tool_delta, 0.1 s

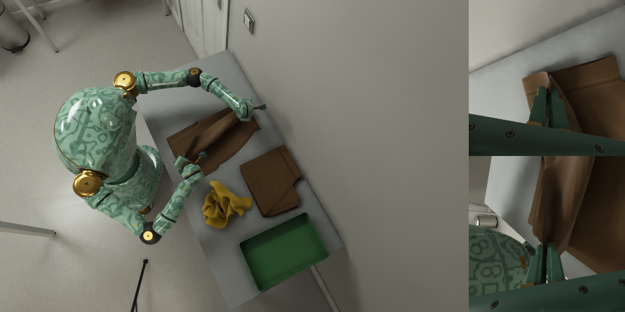R -161 1328 442, -30 75 59, 78 55 -29, 4. L 153 1360 728, 17 86 47, -4 49 -87, 5. Base. Camera 2224, 6 94 33, 100 -6 0

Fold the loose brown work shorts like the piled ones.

R503495501500500500499 L498497500500500500498 B500500500
